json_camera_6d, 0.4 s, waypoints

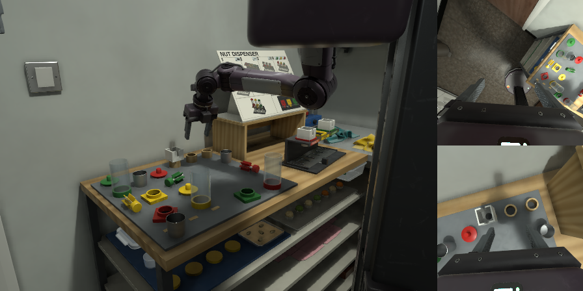R -78 -42 1075, -19 78 59, 86 -16 48, 68. L -366 -169 405, 1 96 29, 34 -28 90, 110. Base. Camera 411, -1 -96 -30
{"right": {"position": [-0.078, -0.042, 1.075], "rotation": [-0.475, -0.600, 0.644, 0.860, -0.162, 0.483], "gripper": 0.068}, "left": {"position": [-0.366, -0.169, 0.405], "rotation": [-0.940, -0.090, 0.330, 0.342, -0.281, 0.897], "gripper": 0.110}, "base": [0.000, 0.000, 0.000]}

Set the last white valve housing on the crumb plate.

{"right": {"position": [-0.163, -0.020, 1.082], "rotation": [-0.616, -0.569, 0.546, 0.747, -0.202, 0.633], "gripper": 0.068}, "left": {"position": [-0.366, -0.169, 0.405], "rotation": [-0.940, -0.089, 0.330, 0.342, -0.282, 0.897], "gripper": 0.110}, "base": [0.000, 0.000, 0.000]}
